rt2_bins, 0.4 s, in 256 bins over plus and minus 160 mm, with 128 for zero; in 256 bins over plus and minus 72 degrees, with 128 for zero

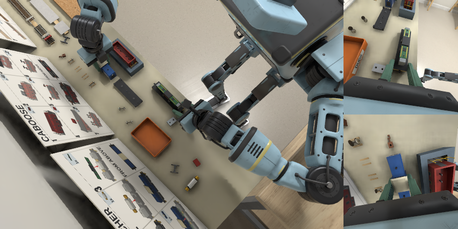R 609 -256 24, 0 0 -100, -99 -14 0, 34. L 465 53 21, 10 -72 -69, -99 -15 1, 35. Camera 681 310 888, -19 -28 -94, -83 56 1

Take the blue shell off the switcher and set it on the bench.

0 127 128 127 128 128 128 128 128 128 128 128 128 128 255
